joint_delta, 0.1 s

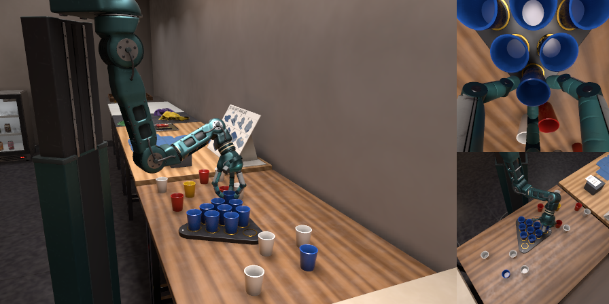R joints -48 6 106 -38 -97 -116, 359 211 863, 0 0 -100, -90 43 0, 44, tips 0 -30 152, 27 15 152, -26 15 152. Torso joints 730. Base. Camera 621 -944 1352, -22 94 -27, 97 23 1

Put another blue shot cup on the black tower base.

R501497484502517512485t500506498i491495497m508495497 B500500500
